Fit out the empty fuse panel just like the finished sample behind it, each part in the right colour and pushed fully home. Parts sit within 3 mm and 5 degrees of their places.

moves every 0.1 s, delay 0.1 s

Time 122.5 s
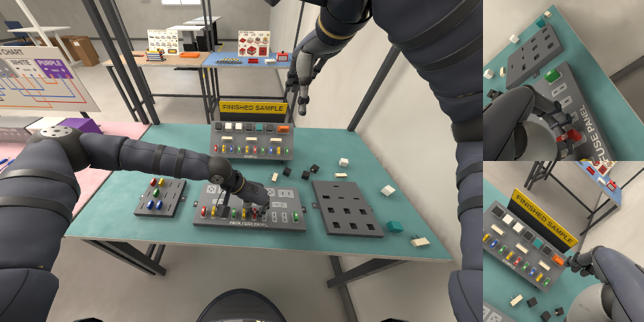C545 R532539341500600500501500600096t515488623i521606624m504606625r487607622l472604602e600533303 L513626316501600500400501501003t514463624i525445626m507444625r490457557l478458552e413553311 E500545

L500507500i496515493m498514493r500500499
L500508500
L499508500
L500507500
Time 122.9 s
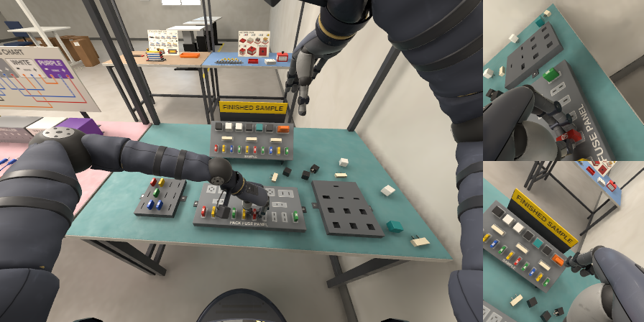C545 R532539341500600500501500600096t515488623i521606624m504606625r487607622l472604602e600533303 L513627316501600500400501501003t514463624i525446625m507444625r490457556l478458551e414554311 E500545

L500508500
L499509500
L499510500
L499512500
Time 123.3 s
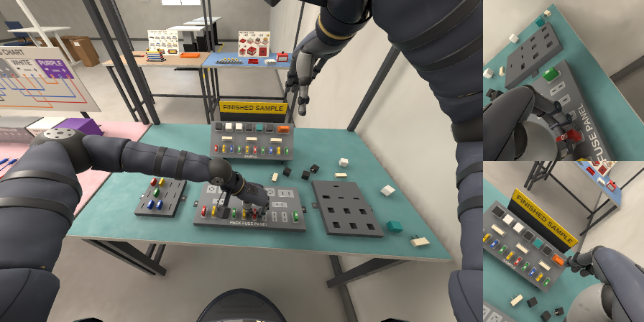C545 R533539341500600500501500600096t515488623i521606624m504606625r487607622l472604602e600533303 L513628316501600500400501501003t514463624i524446625m507445625r490457556l478458551e414554312 E500545

L499513500
hold
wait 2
L499511500e502501501
L499508500
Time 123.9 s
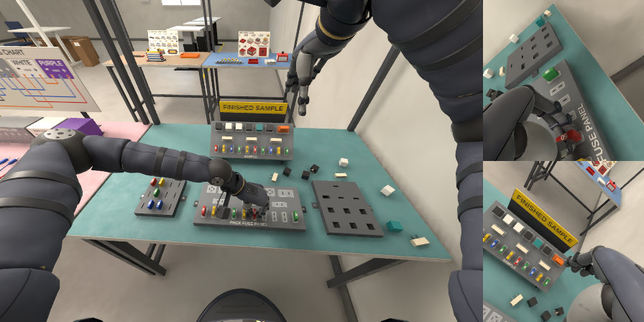C545 R533539341500600500501500600096t515488623i521606624m504606625r487607622l472604602e600533304 L513628316501600500400501500003t514463624i524446625m507445625r490457556l478458551e414554312 E500545

L499505500
L499503500
L499500500
L500498500
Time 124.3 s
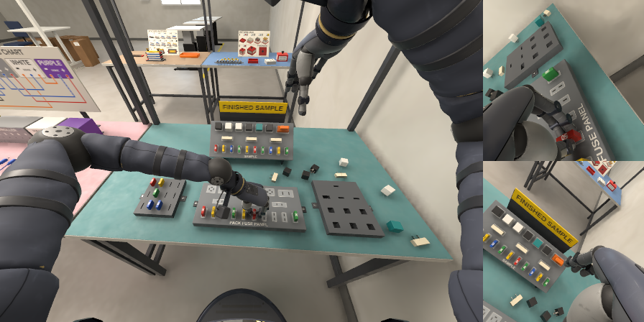C545 R532539341500600500501500600096t515488623i521606624m504606625r487607622l472604602e600533303 L513627315501600500400501501003t514463624i524446625m507445625r490457556l478458551e413553311 E500545

L500498500
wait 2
L500500500t502484494i498508497m499508496
Lt500501500i500501500m500501500
L500501500t500501500i500498500m500499500
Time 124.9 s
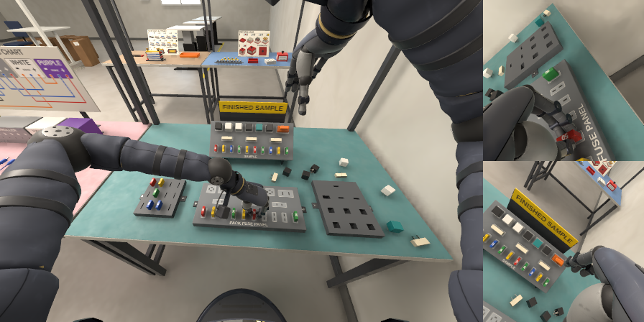C545 R532539341500600500501500600096t515488623i521606624m504606625r487607622l472604602e600533303 L513627315501600500400501501004t514464624i525445625m506444625r490457556l478458551e413553311 E500545

Lt500502500i500497500m500497500
Lt500502500i500496500m500496500
Li500497500
L500499500t500502500m500498500
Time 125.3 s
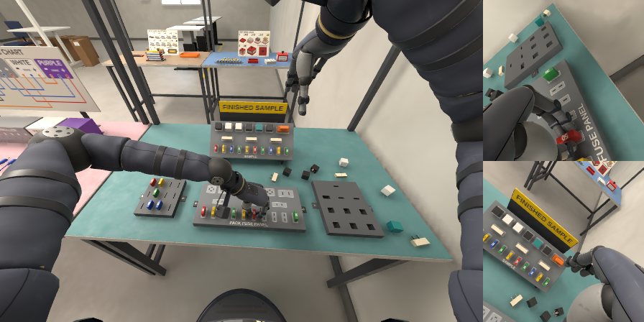C545 R532539341500600500501500600096t515488623i521606624m504606625r487607622l472604602e600533303 L513627316501600500400501501009t514466624i525443625m506442625r490457556l478458551e414553311 E500545

L500491499t501500500i500498500r500500503l501501504
L497483500i499498500m500499500r500501504l500501503
L484482503501502500500r500502507l501502506
L470485507500503500500r500501504l500500503
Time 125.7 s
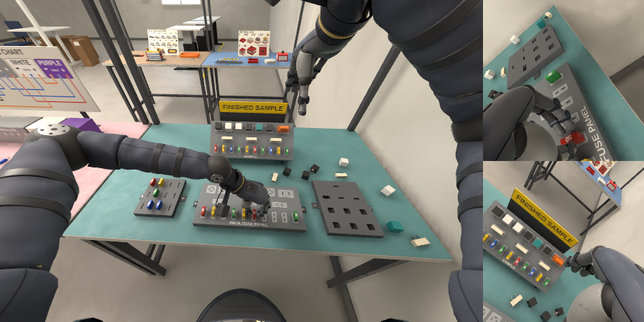C545 R532539341500600500501500600096t515488623i521606624m504606625r487607622l472604602e600533303 L511623316501600500400501501013t515467624i524440625m507439625r490458559l478459554e410551310 E500545

L461489509500503500500r500499503l500500503
L458493510500503501500r500500502l500500502e466499479
L457496510e468500478
L458498510r500502503l501501502e468503476
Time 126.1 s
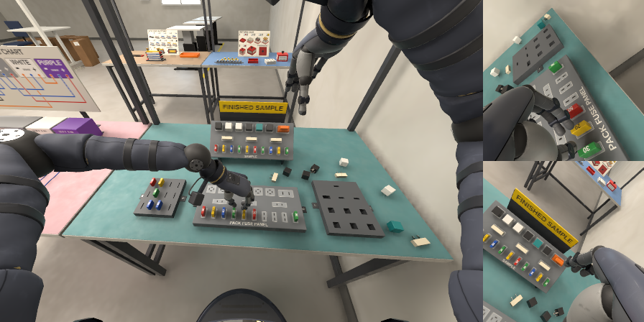C545 R532538341500600500501500600096t515488623i521606624m504606625r487607622l472604602e600532303 L495617320500600501400500505013t515467624i524439625m507439625r490459564l478460558e396549301 E500545

L457500510r500501502e471505475
L456502510e473506475
Re501498499 L456500511e476504475
L456501511e479502476
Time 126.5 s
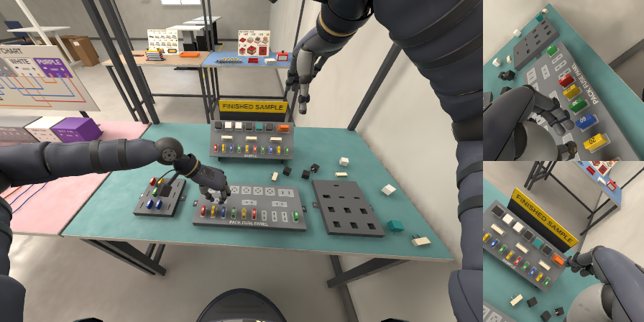C545 R532539341500600500501500600096t515488623i521606624m504606625r487607622l472604602e600533303 L476618324500600500400500506013t515467624i524439625m507439625r490460566l479461559e383553289 E500545

Re498504502 L457502510
L457501511
L457501510
L457500510
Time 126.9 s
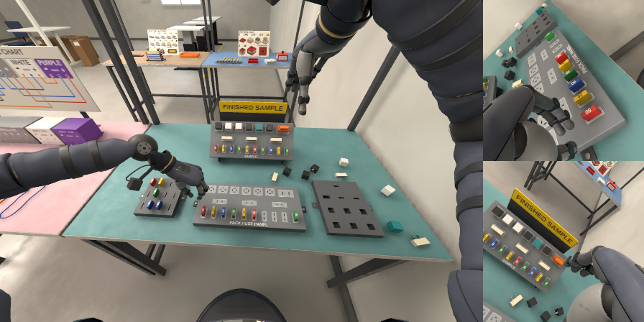C545 R532539341500600500501500600096t515488623i521606624m504606625r487607622l472604602e600533303 L457618329500600500400500506013t515467624i524439625m507439625r490460566l479461559e376554279 E500545

L457500510
L457500511
L458502511e493499488
L459504510e495499491
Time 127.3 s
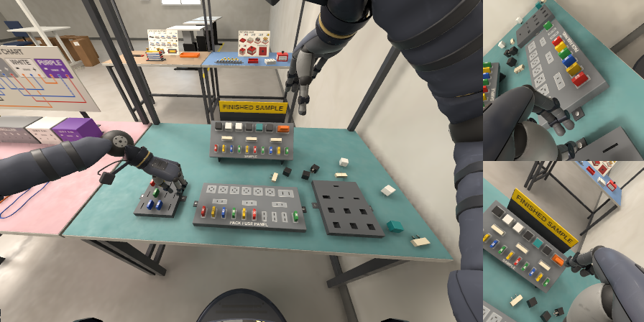C545 R532539341500600500501500600096t515488623i521606624m504606625r487607622l472604602e600533303 L438618333500600500400500505013t515467624i524439625m507439625r490460566l479461559e372555273 E500545

L463506509e497501493
L468508507e498502496
L477507505
L485504503
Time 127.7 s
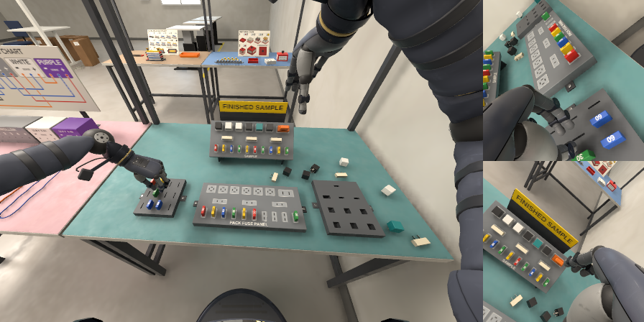C545 R532539341500600500501500600096t515488623i521606624m504606625r487607622l472604602e600533303 L423621337500600500400500505013t515467624i524439625m507439625r490460566l479461559e371555271 E500545

L493501502
hold
hold
L500502500
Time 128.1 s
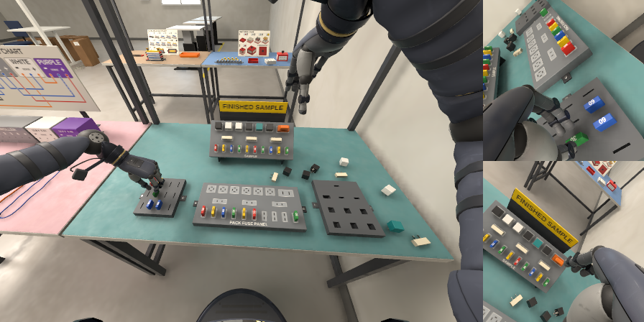C545 R532539341500600500501500600096t515488623i521606624m504606625r487607622l472604602e600533303 L420622338500600500400500506013t515467624i524439625m507439625r490460566l479461559e371555270 E500545

L501504500
L501507500
L501509500500501500500
L500509500
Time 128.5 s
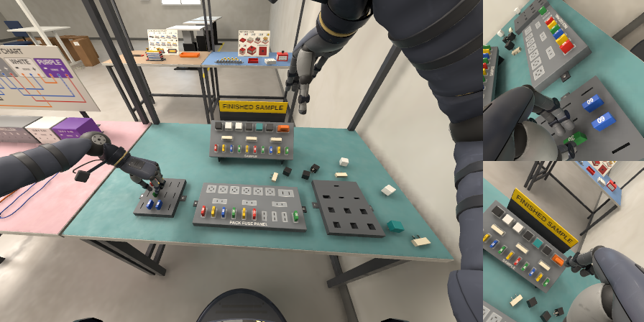C545 R532539341500600500501500600096t515488623i521606624m504606625r487607622l472604602e600533303 L420624338500600500400500506013t515467624i524439625m507439625r490460566l479461559e371556271 E500545

L500507500
L500505500
L500503500
L500502500
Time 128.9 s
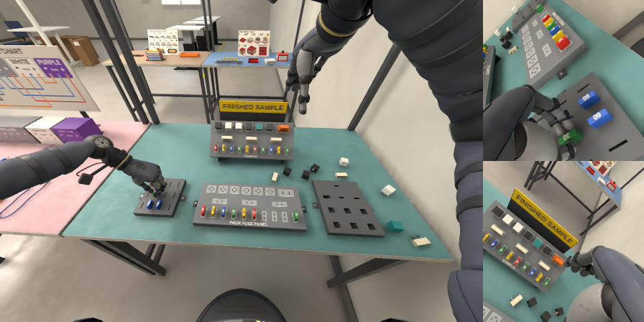C545 R532539341500600500501500600096t515488623i521606624m504606625r487607622l472604602e600533303 L420627338500600500400500506013t515467624i524439625m507439625r490460566l479461559e372557272 E500545

hold
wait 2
Lt500495500i500505500m500505500
hold
Lt500495500i500505500m500505500
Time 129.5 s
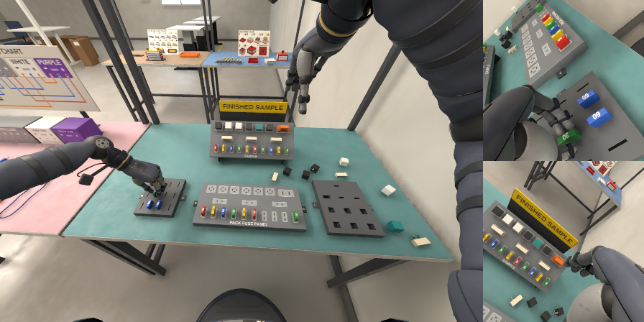C545 R532539341500600500501500600096t515488623i521606624m504606625r487607622l472604602e600533303 L420627338500600500400500506009t515465624i524441626m507441626r490460566l479461559e372557272 E500545

Lt500499500i500502500m500501500
Lt500495498i499502499m500502498
Lt501490496i499504498m499504497r500500497l500500498
Lt501487496i499505498m499506497
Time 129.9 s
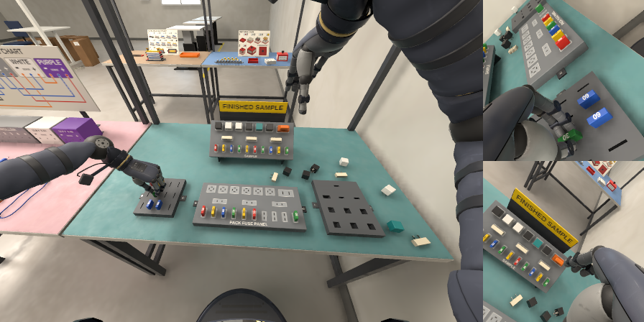C545 R532539341500600500501500600096t515488623i521606624m504606625r487607622l472604602e600533303 L420627338500600500400500506006t515464624i524443626m507443625r490460566l479461559e371557272 E500545

Lt501489496r500500497l501500497
Lr500500497
Lr500500497l501499498
Lt501490497i499506498r500500497l500500498
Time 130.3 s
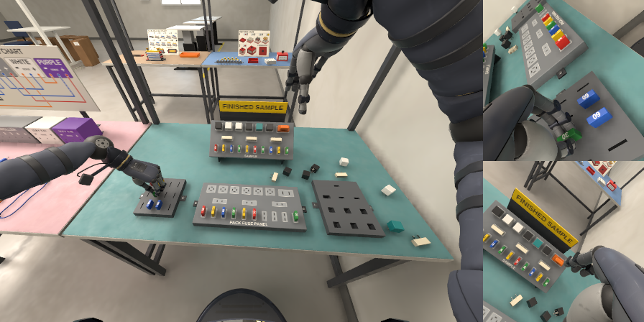C545 R532539341500600500501500600096t515488623i521606624m504606625r487607622l472604602e600533303 L420627338500600500400500506005t515463624i524443625m506443625r490460562l479461556e372557272 E500545

hold
Lr500500497l500500498
L501498499
L501496499
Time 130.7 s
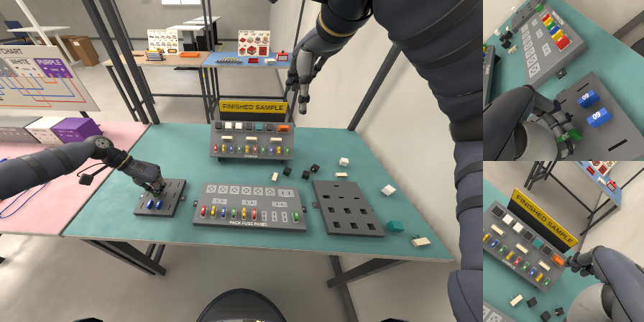C545 R532539341500600500501500600096t515488623i521606624m504606625r487607622l472604602e600533303 L420627338500600500400500506005t515463624i524444625m506444625r490460559l479461554e371557272 E500545

L500492500m500505498r500499498l500499498
L500489500
L500487500
L500487500r499498499l500499499
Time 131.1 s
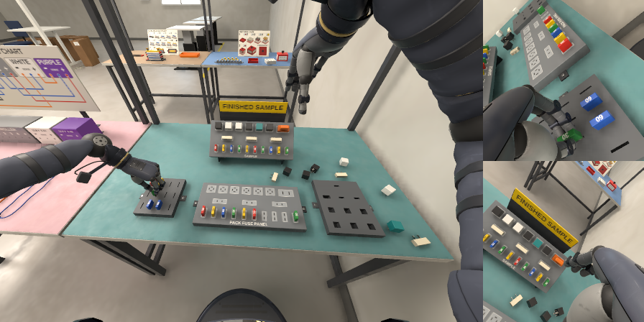C545 R532539341500600500501500600096t515488623i521606624m504606625r487607622l472604602e600533303 L420623338500600500400500506005t515463624i524444625m506443625r491459557l479459552e371556271 E500545

L500488500
L500489500
L500491500
L500493500
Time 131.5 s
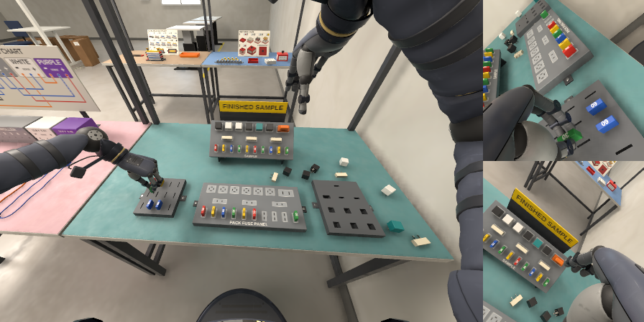C545 R532539341500600500501500600096t515488623i521606624m504606625r487607622l472604602e600533303 L420618338500600500400500506005t515463624i524444625m506443625r490458556l478459551e371555270 E500545

L500496500
hold
hold
L508499498
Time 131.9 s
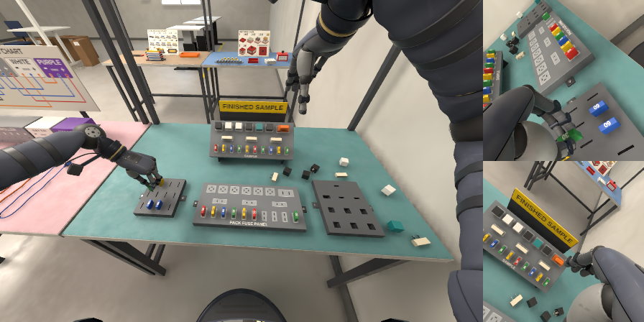C545 R532539341500600500501500600096t515488623i521606624m504606625r487607622l472604602e600533303 L420617338500600500400500506005t515463624i524444625m506443625r490458556l478459551e371555270 E500545

L518498496500499499500e500496501
L529496493
L538495491500498498500
L542496490
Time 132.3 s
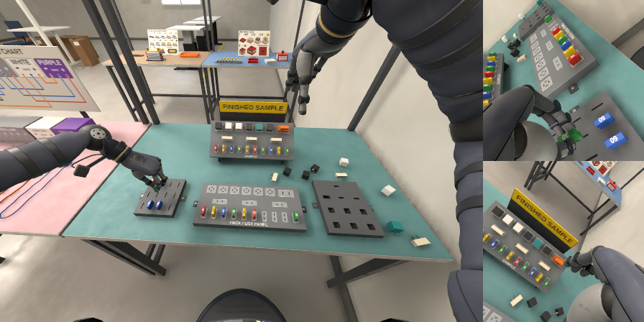C545 R532539341500600500501500600096t515488623i521606624m504606625r487607622l472604602e600533303 L429616336501600500400501505005t515463624i524444625m506443625r490458556l478459551e371554271 E500545

L542498490
L542499491e507497514
L542500491e509496516
L542500491e510497517
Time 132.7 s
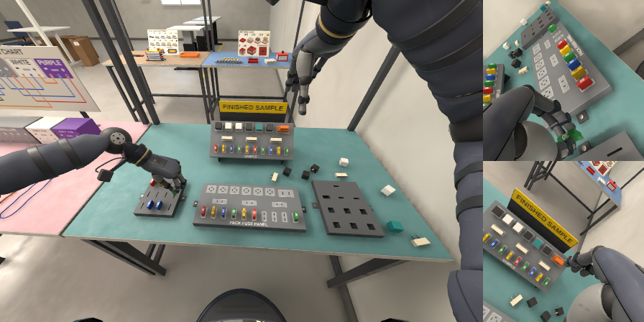C545 R532539341500600500501500600096t515488623i521606624m504606625r487607622l472604602e600533303 L448616332502600500400502504005t515463624i524444625m506443625r490458556l478459551e374554277 E500545

L542501490e512499519
L542500490e514497520
L542499490e516498522
L542499490e519497523
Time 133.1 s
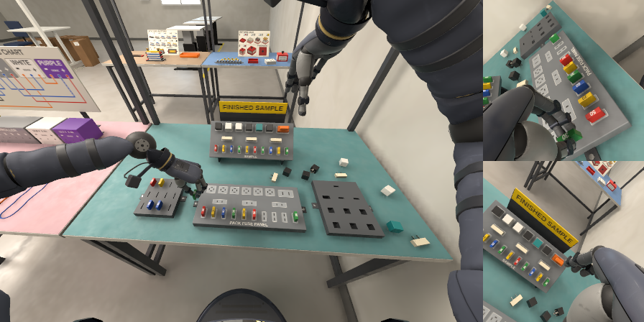C545 R533539341500600500501500600096t515488623i521606624m504606625r487607622l472604602e600533303 L464616328502600500400502504005t515463624i524444625m506443625r490458556l478459551e379553284 E500545

L542500490e520496523
L542500491e523495524
L542500491e525494524
L542500491e527494524
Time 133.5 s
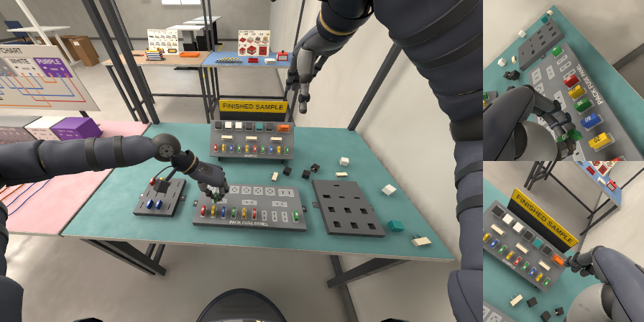C545 R532538341500600500501500600096t515488623i521606624m504606625r487607622l472604602e600533303 L485615323502600500400502504005t515463624i524444625m506443625r490458556l478459551e391549297 E500545

L542500490e529494523
L542500491e531494522
L542501491e534495521
L542500491e535495519
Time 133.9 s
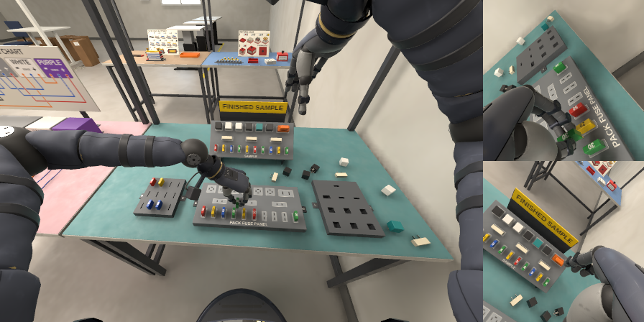C545 R532539341500600500501500600096t515488623i521606624m504606625r487607622l472604602e600533303 L503616319502600500400502504005t515463624i524444625m506443625r490458556l478459551e405547307 E500545

L540503490e536497517
L534509492e532501514
L526515494e526505510
L514516496e516508506
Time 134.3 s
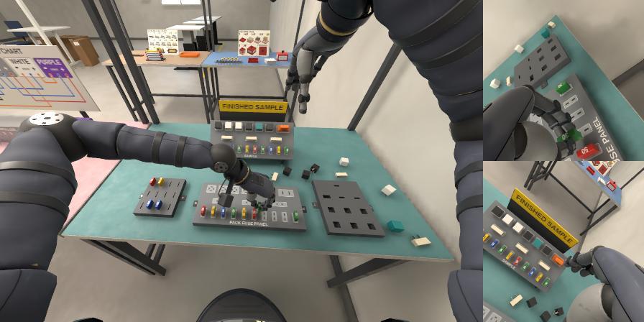C545 R532539341500600500501500600096t515488623i521606624m504606625r487607622l472604602e599533303 L518617316502600500400502504005t515463624i524444625m506443625r490458556l478459551e417547312 E500545

L504513499e504507502
L500507500
hold
hold
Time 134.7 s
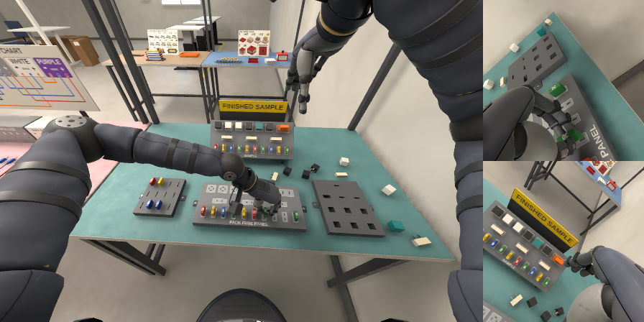C545 R533538341500600500501500600096t515488623i521606624m504606625r487607622l472604602e600533303 L521622315502600500400502504005t515463624i524444625m506443625r490458556l478459551e421549314 E500545

hold
hold
L499501500
L499502501
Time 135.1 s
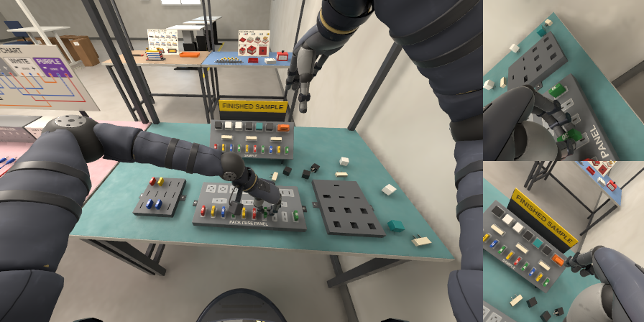C545 R532538341500600500501500600096t515488623i521606624m504606625r487607622l472604602e599533303 L521622315502600500400502504005t515463624i524444625m506443625r490458556l478459551e421549314 E500545

L500502500
L500502500
L500502499
L500502500
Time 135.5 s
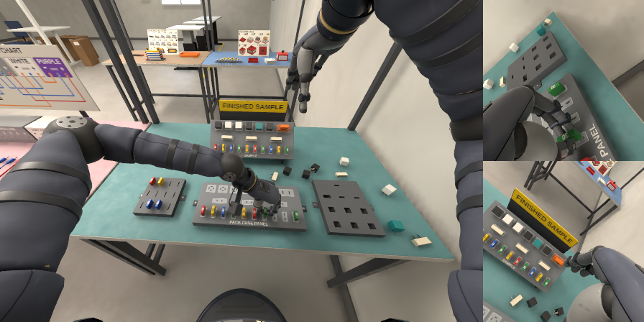C545 R532538341500600500501500600096t515488623i521606624m504606625r487607622l472604602e599533303 L521623315502600500400502504005t515463624i524444625m506443625r490458556l478459551e421549314 E500545

L499503500
hold
hold
L500501500
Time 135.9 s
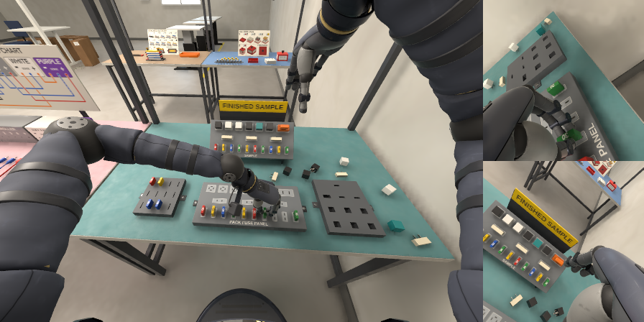C545 R532538341500600500501500600096t515488623i521606624m504606625r487607622l472604602e599533303 L521624315502600500400502504005t515463624i524444625m506443625r490458556l478459551e421550314 E500545

hold
Lt502486495i498507497m499506497
L500503500t503477490i497512495m499510495r500500501l500500501
L500504500t504471486i497515493m499513493
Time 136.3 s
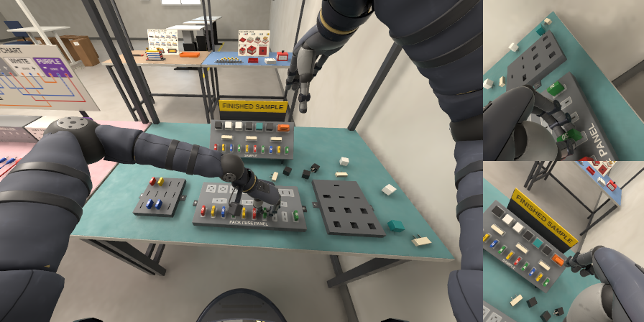C545 R532538341500600500501500600096t515488623i521606624m504606625r487607622l472604602e599533303 L521624315502600500400502504004t515463624i523444625m506444625r490458556l478459551e421550314 E500545

L500505500r500499500
L500505500m499514493
L500506500t504472487l500500499
L500507500
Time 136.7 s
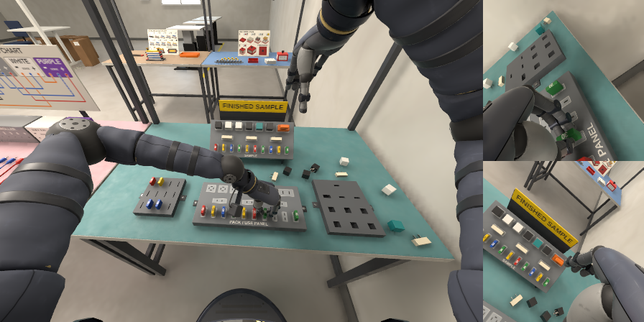C545 R532538341500600500501500600096t515488623i521606624m504606625r487607622l472604602e600533303 L521625315502600500400502504003t515462624i524444625m505444625r490457556l478459552e422551314 E500545

L500507500
L500507500
L500507500
L499508500
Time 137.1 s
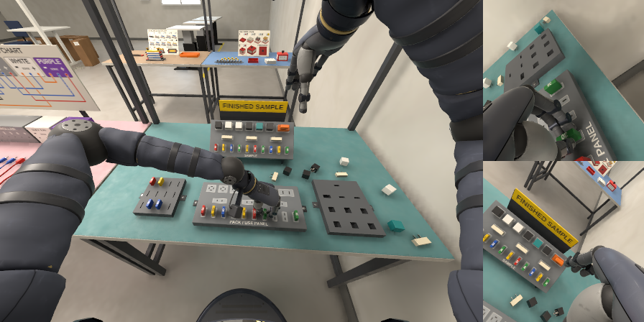C545 R533538341500600500501500600096t515488623i521606624m504606625r487607622l472604602e600533303 L522626315503600500400503504003t515462624i524445625m505444625r490457556l478459551e422551314 E500545

L499509500
L500511500
L500512500i497513495
L499513500
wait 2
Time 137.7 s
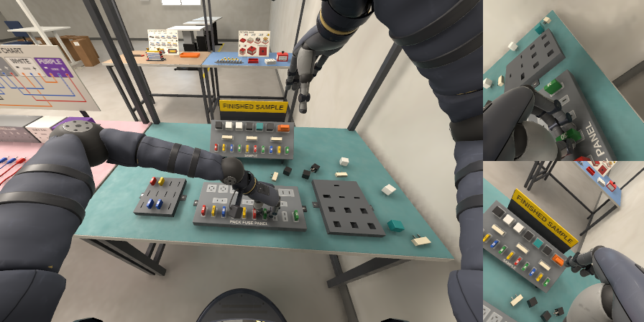C545 R533538341500600500501500600096t515488623i521606624m504606625r487607622l472604602e600533304 L522626316503600501400503504003t515462624i525445625m505444624r490457556l478459551e422552315 E500545

L499510500
L499508500
L500505500
L500503500
L500500500
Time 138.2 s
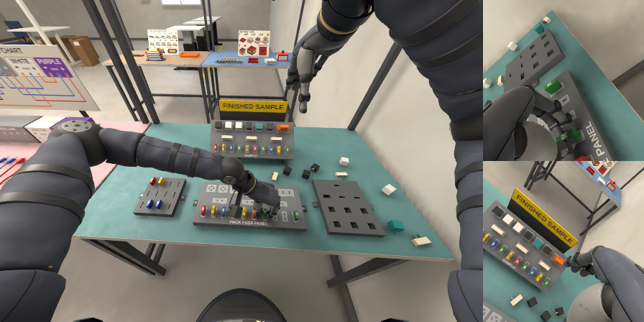C545 R533538341500600500501500600096t515488623i521606624m504606625r487607622l472604602e600533303 L521626315502600500400502504003t515462624i525445625m505444625r490457556l478459551e422551314 E500545

L500498500
hold
hold
hold
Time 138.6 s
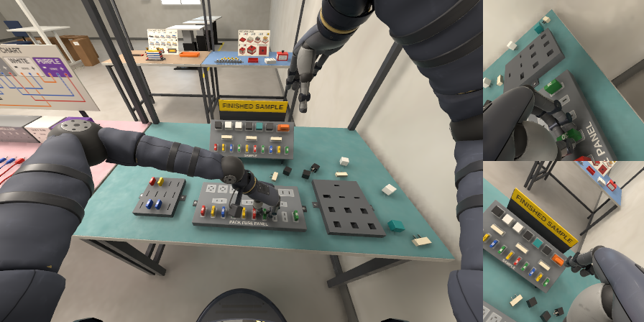C545 R532538341500600500501500600096t515488623i521606624m504606625r487607622l472604602e599533303 L521626315502600500400502504003t515462624i525445625m505444625r490457556l478459551e421551314 E500545

L500500500t502485495i498507498m500507497
L500501500t500501500i500501500m500501500
Lt500501500i500498500m500499500
Lt500502500i500497500m500497500
Lt500502500i500497500m500497500
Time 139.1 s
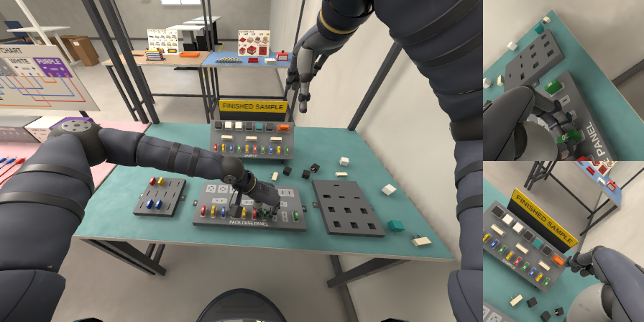C545 R532538341500600500501500600096t515488623i521606624m504606625r487607622l472604602e599533303 L521626315502600500400502504008t515465624i525443625m505442625r490457556l478459551e421552314 E500545

hold
L500499500i500498500
L500492499m500499500r500500503l500501501e500492500
L498484500500501500500i499499500r500502506l501502505
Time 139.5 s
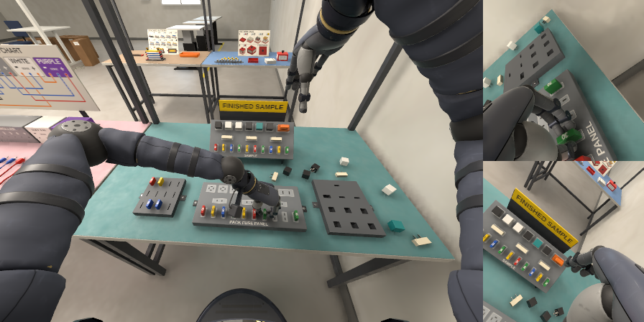C545 R532538341500600500501500600096t515488623i521606624m504606625r487607622l472604602e600533303 L521625315502600500400502504012t515467624i525440625m505440625r490457557l478459551e421551314 E500545

L485482501500501501500m501499500r500504505l501501504
L470485502r500502505l501501503
L460489504500501501500r500500502l501502503
L457492504r500500502e463496482
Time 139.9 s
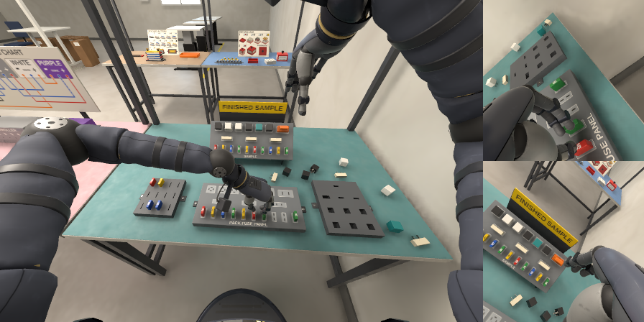C545 R532539341500600500501500600096t515488623i521606624m504606625r487607622l472604602e600533303 L510619316501600500400501505012t515467624i524440625m506439625r490460563l479461556e410548310 E500545

L457496504500501501500r500500502l500500502
L457500504r500500502l500500501
L457501504r500500502l500499501
L457500505l500500501
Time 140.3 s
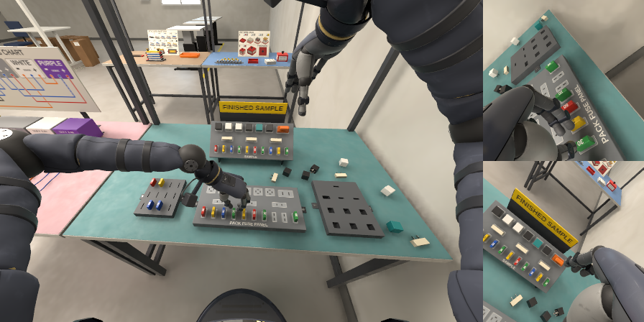C545 R532539341500600500501500600096t515488623i521606624m504606625r487607622l472604602e600534303 L491619318500600501400500506012t515467624i524440625m506439625r490460565l479462558e394550300 E500545

L456500505e469503472
L456501504l500499501e471502471
L457500504e474503471
L457500505e476503471
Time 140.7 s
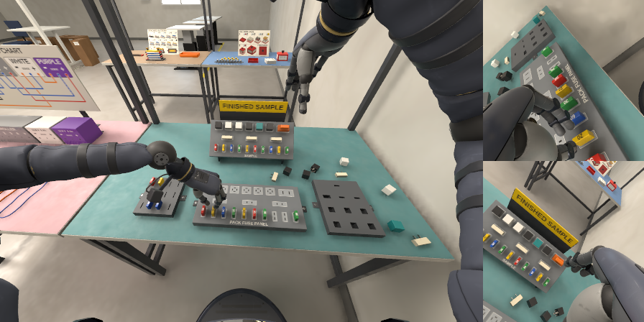C545 R532538341500600500501500600096t515488623i521606624m504606625r487607622l472604602e600533303 L472618320500600501400500506012t515467624i524440625m506439625r490460566l478461559e381550287 E500545

L456500505e479504471
L456500505e482503472
L457501505e484503474
L457500504e486502475
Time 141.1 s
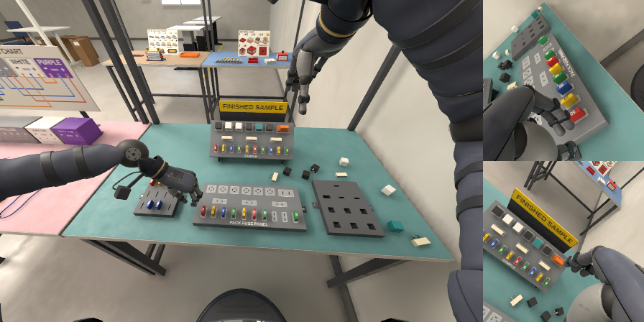C545 R532539341500600500501500600096t515488623i521606624m504606625r487607622l472604602e600533303 L453618322500600501400500506012t515467624i524440625m506439625r490460566l478461559e373552274 E500545

L457502504
L458505504
L463507504
L468508504
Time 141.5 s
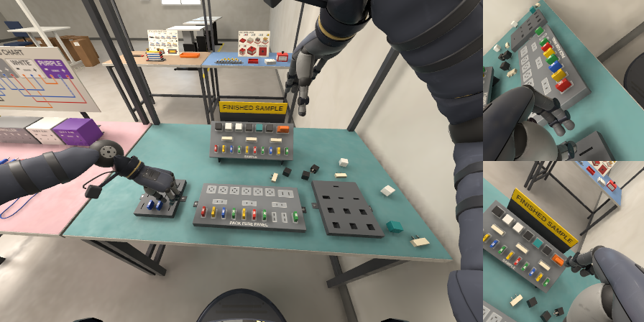C545 R532539341500600500501500600096t515488623i521606624m504606625r487607622l472604602e600534303 L435621324500600500400500506012t515467624i524440625m506439625r490460566l478461559e369554265 E500545

L476507503
L485504501
L493502500
hold
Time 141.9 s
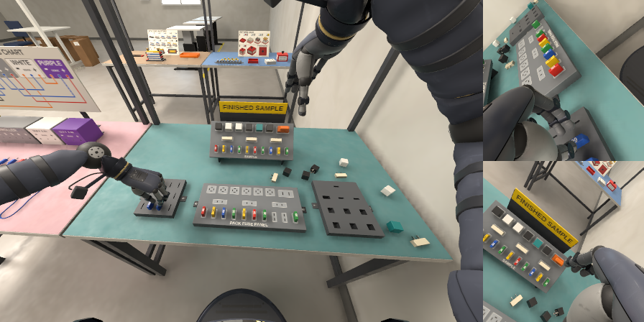C545 R533539341500600500501500600096t515488623i521606624m504606625r487607622l472604602e600534303 L428623324500600500400500506012t515467624i524440625m506439625r490460566l478461559e368555262 E500545

L500500500
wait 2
L500501500
L501504501
L501507501500499500500
L501508500
